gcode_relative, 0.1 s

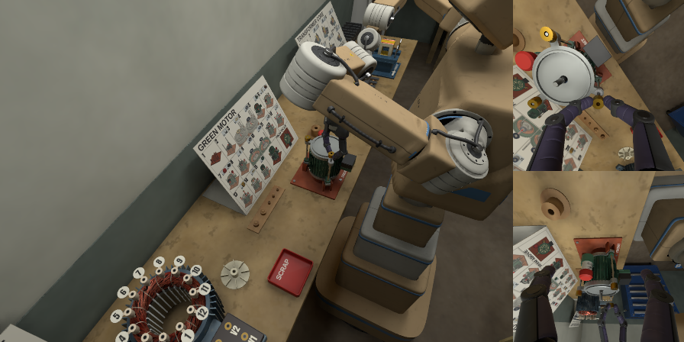R 312 -117 181, 5 54 -84, -100 9 0, 126, tips 0 -75 146, 0 74 147. L 279 108 195, 0 0 -100, -82 58 0, 13, tips 0 15 146, 0 -15 147. Base. Camera 124 745 862, 38 -54 -76, -87 -48 -9

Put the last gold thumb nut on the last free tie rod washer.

T1 G91 G1 X0.0 Y0.0 Z0.0 A0.0 B0.0 C0.0 S125.5
T2 G91 G1 X0.0 Y0.0 Z0.0 A0.0 B0.0 C0.0 S0.0
